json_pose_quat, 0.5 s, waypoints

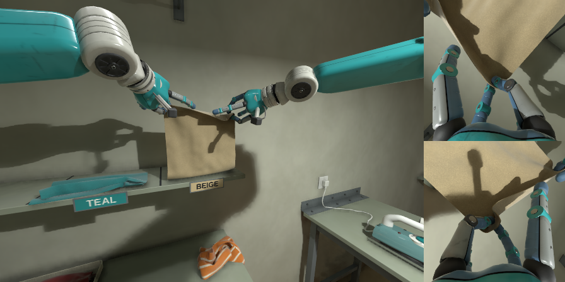R 628 -210 1359, 77 57 -31, 25 18 95, 0, tips 0 -8 120, 83 0 119, 0 5 118, -76 0 122. L 613 -8 1376, 88 -35 -31, -29 11 -95, 0, tips 0 3 124, 75 0 122, 0 -4 127, -75 0 122. Base. Head -15 8. Camera 166 -24 1333, 96 -26 -14, -26 -97 0
{"right": {"position": [0.628, -0.210, 1.359], "rotation": [0.265, 0.365, 0.721, 0.526], "gripper": 0.000, "thumb": [0.000, -0.008, 0.120], "index": [0.083, 0.000, 0.119], "middle": [0.000, 0.005, 0.118], "ring": [-0.076, 0.000, 0.122]}, "left": {"position": [0.613, -0.008, 1.376], "rotation": [0.330, -0.456, 0.668, -0.487], "gripper": 0.000, "thumb": [0.000, 0.003, 0.124], "index": [0.075, 0.000, 0.122], "middle": [0.000, -0.004, 0.127], "ring": [-0.075, 0.000, 0.122]}, "base": [0.000, 0.000, 0.000], "head": [-0.261, 0.139]}

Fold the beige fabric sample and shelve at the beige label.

{"right": {"thumb": [0.000, 0.013, 0.104], "index": [0.084, 0.000, 0.118], "middle": [0.000, -0.022, 0.094], "ring": [-0.076, 0.000, 0.121]}, "left": {"thumb": [0.000, -0.028, 0.097], "index": [0.076, 0.000, 0.121], "middle": [0.000, 0.044, 0.082]}}
